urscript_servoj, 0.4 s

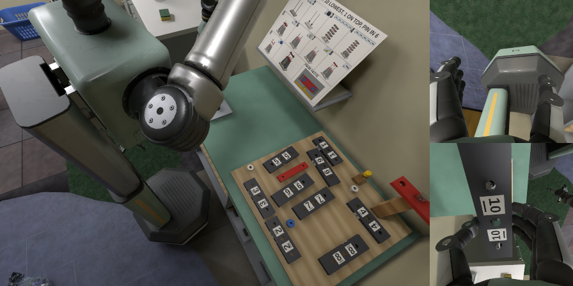R joints 117 -13 -111 83 -67 29 21, 458 123 1138, 0 0 -100, -97 26 0, 48, tips 0 -44 145, 23 23 146, 0 22 147, -23 23 147. L joints -1 24 -105 22 0 11 -90, -21 363 471, -17 -12 -98, 96 -25 -13, 126, tips 0 76 145, 23 -74 147, 0 -74 147, -23 -74 147. Torso joints 859. Base. Camera -36 -481 1701, 34 38 -86, 77 -64 2
servoj([2.0405, -0.2209, -1.9305, 1.4431, -1.1730, 0.5142, 0.3720]) # right
rq_move(157) # right
set_thumb([0.000, -0.044, 0.145]) # right
set_index([0.023, 0.023, 0.146]) # right
set_middle([0.000, 0.022, 0.147]) # right
set_ring([-0.023, 0.023, 0.147]) # right
servoj([-0.0197, 0.4210, -1.8393, 0.3836, -0.0077, 0.1888, -1.5791]) # left
rq_move(0) # left
set_thumb([0.000, 0.076, 0.145]) # left
set_index([0.023, -0.074, 0.147]) # left
set_middle([0.000, -0.074, 0.147]) # left
set_ring([-0.023, -0.074, 0.147]) # left
set_torso([0.859])
set_base([0.000, 0.000, 0.0000])

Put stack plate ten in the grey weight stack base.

servoj([1.9327, -0.2457, -2.0002, 1.4390, -1.1090, 0.4126, 0.3934]) # right
rq_move(187) # right
set_thumb([0.000, -0.018, 0.140]) # right
set_index([0.023, 0.010, 0.142]) # right
set_middle([0.000, 0.008, 0.142]) # right
set_ring([-0.023, 0.010, 0.142]) # right
servoj([-0.0195, 0.4252, -1.8393, 0.3918, -0.0067, 0.1851, -1.5795]) # left
set_base([0.000, 0.000, 0.0005])
